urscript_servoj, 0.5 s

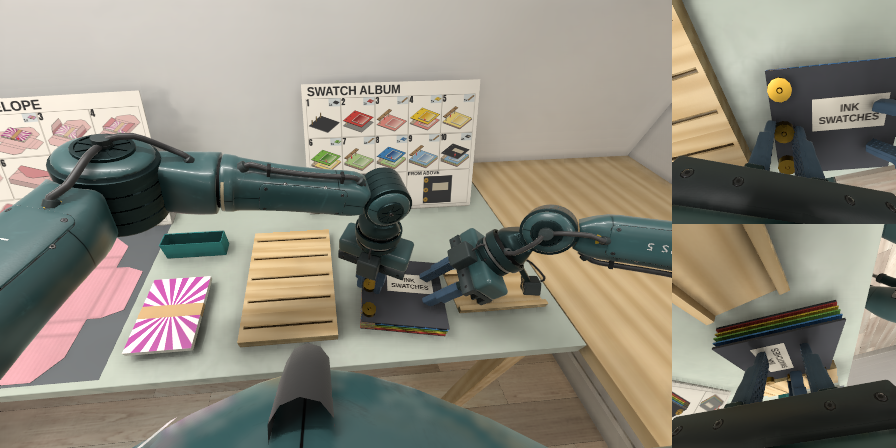R joints 83 74 -107 120 -78 42 135, 375 -201 44, 11 57 -81, -98 19 0, 40. L joints 87 -3 -103 84 88 -78 -122, 396 -94 42, 0 0 -100, -48 -88 0, 22. Torso joints 380. Base. Head -5 45. Camera 110 -6 491, 70 -6 -71, -8 -100 0
servoj([1.4434, 1.2865, -1.8617, 2.0965, -1.3649, 0.7293, 2.3514]) # right
rq_move(162) # right
servoj([1.5229, -0.0452, -1.7896, 1.4586, 1.5440, -1.3545, -2.1334]) # left
rq_move(203) # left
set_torso([0.380])
set_base([0.000, 0.000, 0.0000])
set_head([-0.0848, 0.7859])

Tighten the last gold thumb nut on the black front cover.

servoj([1.4365, 1.2800, -1.8694, 2.0902, -1.3760, 0.7257, 2.3516]) # right
servoj([1.5251, -0.0470, -1.7952, 1.4592, 1.5440, -1.3464, -2.7663]) # left
rq_move(254) # left
set_head([-0.0838, 0.7856])
